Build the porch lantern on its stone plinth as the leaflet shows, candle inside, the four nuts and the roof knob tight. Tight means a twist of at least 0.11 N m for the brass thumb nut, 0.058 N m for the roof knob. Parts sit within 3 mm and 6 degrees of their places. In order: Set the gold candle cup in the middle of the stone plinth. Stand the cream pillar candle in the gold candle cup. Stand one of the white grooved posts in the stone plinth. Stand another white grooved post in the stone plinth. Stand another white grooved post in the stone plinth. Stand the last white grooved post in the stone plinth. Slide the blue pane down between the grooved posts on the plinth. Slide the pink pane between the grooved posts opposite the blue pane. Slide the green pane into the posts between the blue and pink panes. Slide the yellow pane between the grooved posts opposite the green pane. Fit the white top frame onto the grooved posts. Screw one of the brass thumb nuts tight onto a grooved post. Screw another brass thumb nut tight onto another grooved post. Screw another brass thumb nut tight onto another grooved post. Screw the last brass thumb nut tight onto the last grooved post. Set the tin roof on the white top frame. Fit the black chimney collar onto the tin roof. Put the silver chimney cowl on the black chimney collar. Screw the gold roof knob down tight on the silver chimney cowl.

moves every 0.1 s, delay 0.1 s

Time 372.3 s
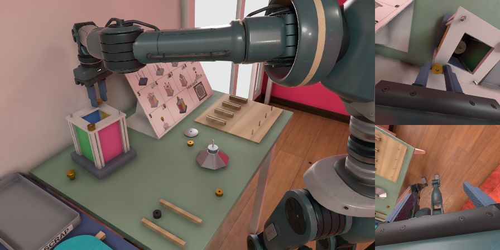C534 R646560476500600500599500515110e711538459 L430613449500600500461500408032e470547387

L500500500500450500500
L500500500500449500500
L500500500500449500500
L500500500500450500500
L500500500500449500500
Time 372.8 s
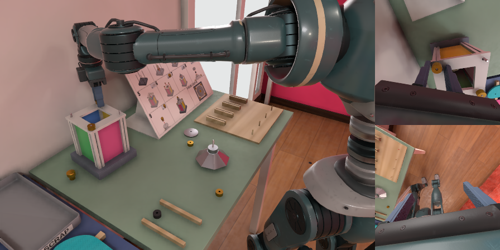C534 R646560476500600500599500515110e711538459 L430613449500600500554500416032e470547387

L499500500500448500500
L500500500500449500500
L500500501500449500500
L500500501500450500500
L500501500500449500500e499497500
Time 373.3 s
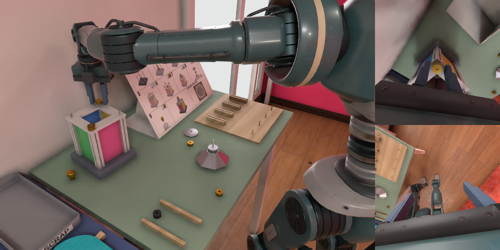C534 R646560476500600500599500515110e711538459 L430613450500600500600500498032e470547387

L500501499500449500500e499496500
L500499500500448500500
L500500500499449500500
L500500500499449500500
L500500500500449500500
